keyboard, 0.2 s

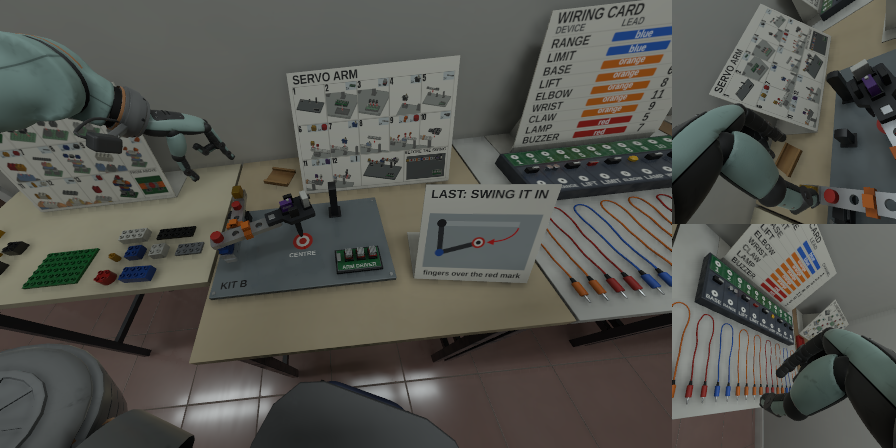R 459 173 158, 26 96 -13, 58 -5 82, 12, tips 13 22 105, 13 57 106, 6 36 62. L -249 244 344, 3 100 3, -67 4 -74, 42, tips 13 -2 104, 13 -77 107, 5 -37 63. Base. Head 17 39. Camera 1261, -6 79 61, 100 7 0

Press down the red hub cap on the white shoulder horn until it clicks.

L> a12 f43 w13 i2 e5 l1 x4 thumb 0 -3 0
